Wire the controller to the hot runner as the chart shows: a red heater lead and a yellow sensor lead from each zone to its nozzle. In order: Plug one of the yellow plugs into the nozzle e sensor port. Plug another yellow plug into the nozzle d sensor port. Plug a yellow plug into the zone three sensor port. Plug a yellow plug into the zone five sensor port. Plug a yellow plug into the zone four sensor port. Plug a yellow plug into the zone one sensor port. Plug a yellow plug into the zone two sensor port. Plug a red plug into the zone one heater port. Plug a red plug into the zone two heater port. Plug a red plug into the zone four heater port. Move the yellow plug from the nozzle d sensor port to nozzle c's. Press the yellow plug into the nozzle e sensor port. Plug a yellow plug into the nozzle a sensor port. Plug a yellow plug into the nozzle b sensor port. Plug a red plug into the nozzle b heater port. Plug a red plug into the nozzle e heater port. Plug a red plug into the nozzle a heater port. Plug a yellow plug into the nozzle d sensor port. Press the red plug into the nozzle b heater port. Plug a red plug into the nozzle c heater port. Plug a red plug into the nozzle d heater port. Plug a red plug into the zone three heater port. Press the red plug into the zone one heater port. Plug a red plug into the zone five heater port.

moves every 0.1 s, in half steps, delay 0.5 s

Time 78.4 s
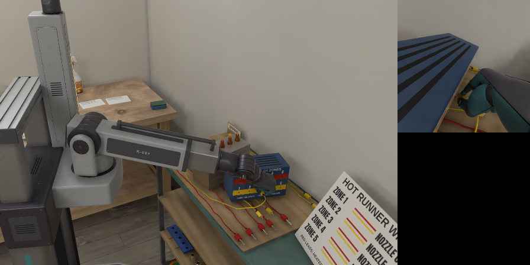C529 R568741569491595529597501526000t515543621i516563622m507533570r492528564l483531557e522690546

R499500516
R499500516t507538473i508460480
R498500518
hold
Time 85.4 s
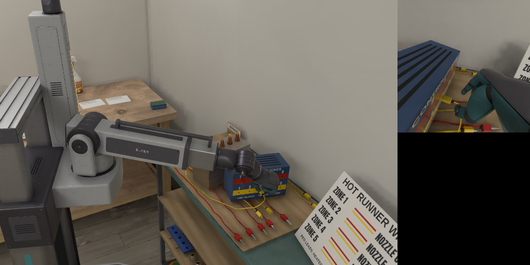C529 R570732561496594534599500511011t515527622i515568623m507536587r491531578l482532570e520684541

R501502496499508502500
R502502489497518501500
R505500486497526501500
R507500483497532501500
R505500482497534501500
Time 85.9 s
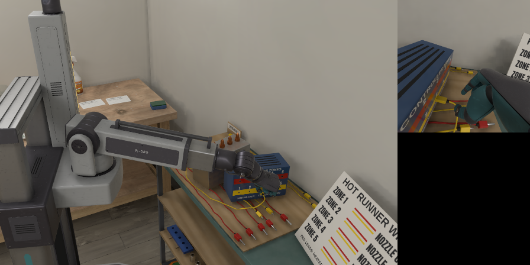C529 R571732558498594535600500506011t515527622i515568623m507536587r491531578l482532570e520683539

R504502483498536503500
R504502483498536503500
R506500485496536502500
R505500486496536502500
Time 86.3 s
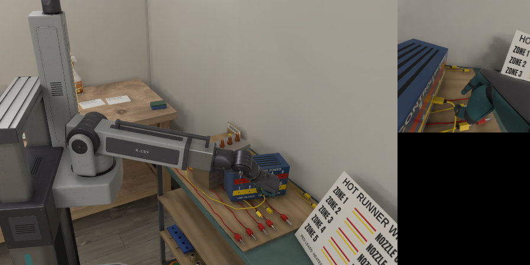C529 R571732557502594534600501494011t515527622i515568623m507536587r491531578l482532570e518683541

R503502488496536502500
R503502488496534502500
R503502488496536502500
R502502489496536502500
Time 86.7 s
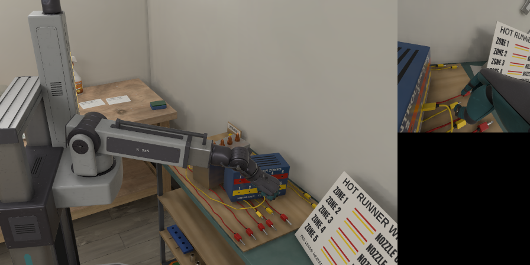C529 R572733553509595531594502467011t515527622i515568623m507536587r491531578l482532570e516683545

R502502489496534502500
R501502491496534502500
R501502491496536502500
R502502494496536502500
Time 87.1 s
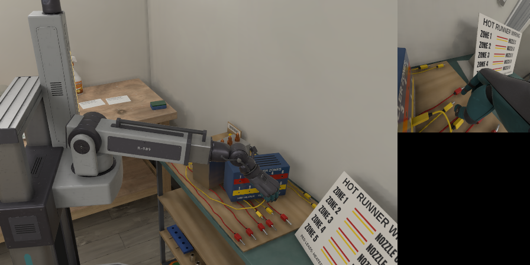C529 R573733549515595526582502443011t515527622i515568623m507536587r491531578l482532570e516682550

R502502494496536502500
R498502496496536502500
R498502496498536503500
R498504499499534504500
